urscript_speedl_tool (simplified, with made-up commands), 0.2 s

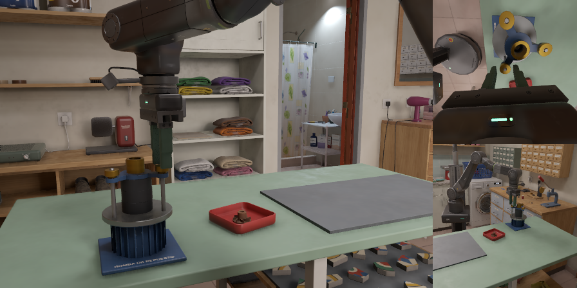R -103 132 661, 0 100 0, -45 0 89, 36. Camera 318, 0 16 99, 100 1 0

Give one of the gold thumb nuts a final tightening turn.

speedl(in_tool([0.006, 0.009, -0.073, 0.01, 0.00, -0.33]), a=5)
rq_move(171)
